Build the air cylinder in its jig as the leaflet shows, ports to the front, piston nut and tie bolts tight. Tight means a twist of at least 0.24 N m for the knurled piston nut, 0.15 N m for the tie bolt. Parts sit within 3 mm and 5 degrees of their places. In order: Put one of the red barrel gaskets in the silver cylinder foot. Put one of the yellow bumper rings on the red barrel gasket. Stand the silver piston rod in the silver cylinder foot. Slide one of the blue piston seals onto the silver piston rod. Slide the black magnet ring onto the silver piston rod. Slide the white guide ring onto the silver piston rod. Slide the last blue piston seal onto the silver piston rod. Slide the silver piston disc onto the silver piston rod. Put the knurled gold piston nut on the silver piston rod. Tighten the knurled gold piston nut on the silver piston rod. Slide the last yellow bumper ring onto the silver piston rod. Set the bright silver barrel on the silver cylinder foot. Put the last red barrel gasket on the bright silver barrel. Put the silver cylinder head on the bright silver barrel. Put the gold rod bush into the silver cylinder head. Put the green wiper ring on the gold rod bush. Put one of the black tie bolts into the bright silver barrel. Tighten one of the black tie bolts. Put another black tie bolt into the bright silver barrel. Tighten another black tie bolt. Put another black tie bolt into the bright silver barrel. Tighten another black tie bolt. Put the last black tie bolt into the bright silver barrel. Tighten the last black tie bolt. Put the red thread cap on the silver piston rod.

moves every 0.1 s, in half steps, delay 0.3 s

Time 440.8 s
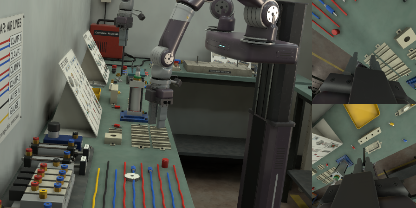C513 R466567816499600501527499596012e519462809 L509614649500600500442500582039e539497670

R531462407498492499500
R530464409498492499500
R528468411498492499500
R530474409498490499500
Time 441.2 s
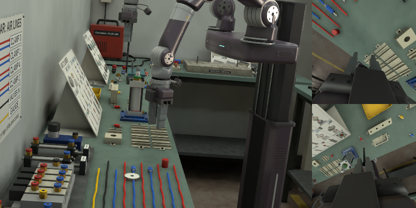C513 R473559796499600501521499598012e526455799 L509614649500600500442500582039e539497670

R528486411498492499500
R522512431497494501500
R516534455497494501500
R509528479
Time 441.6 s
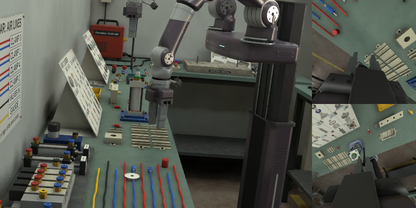C513 R478554778500600501515499599012e531453792 L509614649500600500442500582039e539497670

hold
R502498501
hold
R502498501
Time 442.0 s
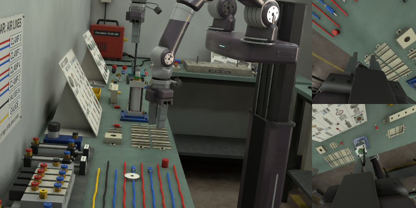C513 R481559767500600500511500599012e530455786 L509614649500600500442500582039e539497670

R493504503
R487508506
R489508505
R498508503
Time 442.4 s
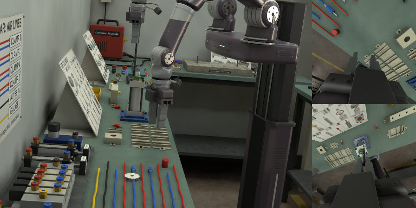C513 R481559767500600500511500599012e530455786 L509614649500600500442500582039e539497670

R503508502
R503508502
R503506502
hold
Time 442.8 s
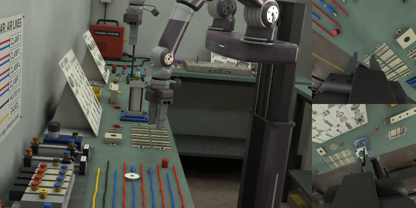C513 R479561767500600500511500599012e528457786 L509614649500600500442500582039e539497670

hold
hold
hold
hold
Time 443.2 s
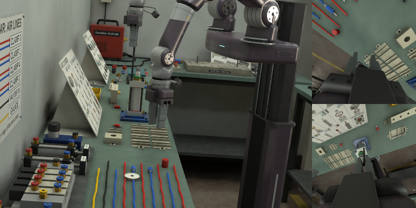C513 R479562767500600500511500599012e527458786 L509614649500600500442500582039e539497670

R502498504
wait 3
R504536501
R506576499
R503594499
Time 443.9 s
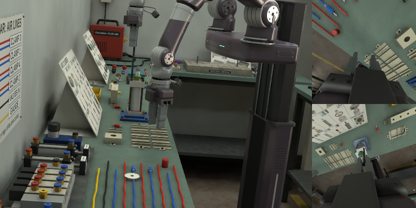C513 R479562767500600500511500599012e527458786 L509614649500600500442500582039e539497670

R498598499
R500592500
R502574501502500501500
R503540502
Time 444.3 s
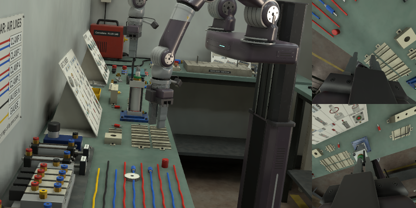C513 R479579767500600500511500599012e518469782 L509614649500600500442500582039e539497670

R503512502499500502500
hold
hold
R501500503
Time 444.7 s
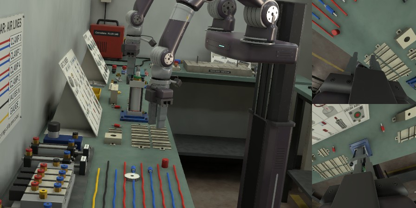C513 R479592767500600501511499599012e515476781 L509614649500600500442500582039e539497670

R498506503
R498514503
R501518503
hold
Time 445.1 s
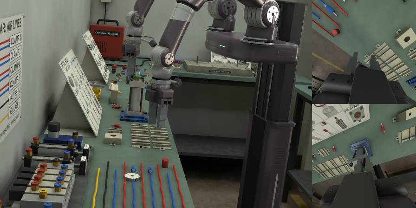C513 R479593767500600500511500599012e514476781 L509614649500600500442500582039e539497670

R503502502
hold
hold
R504502505500548500500
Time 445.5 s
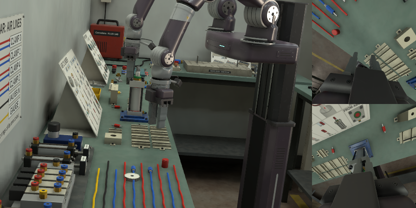C513 R479595767500600500511500599012e513479780 L509614649500600500442500582039e539497670

R504500508500596500500
R507500507500612500500
R507500507500614500500
R508500506500610500500
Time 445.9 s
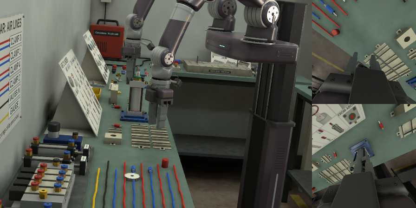C513 R479595767500600500546500589012e513479781 L509614649500600500442500582039e539497670

R508500506500600500500
R507500504500562500500
R504500505500518500514
R501500503500462500505
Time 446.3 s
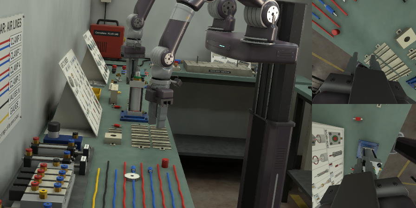C513 R480595768500600500597500525012e514478781 L509614649500600500442500582039e539497670

R496498499500418500500
R494496498500400500500
R494498498500398500500
R497500498498398499500
